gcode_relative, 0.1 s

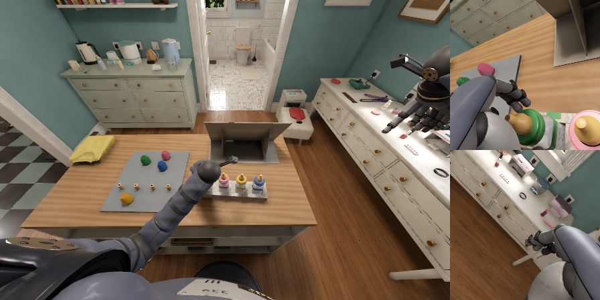R 604 -453 405, 0 0 -100, 43 -90 0, 96, tips 15 -12 123, 21 106 124, 4 106 125, -13 107 122, -28 104 102. L 469 173 122, 2 -1 -100, -76 -66 -1, 55, tips 15 -12 124, 23 -82 125, 6 -82 125, -10 -40 66, -21 -39 60. Base. Camera 128 16 706, 66 14 -74, 20 -98 0

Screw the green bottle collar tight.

T2 G91 G1 X0.0 Y0.0 Z0.0 A0.0 B0.0 C0.0 S55.6
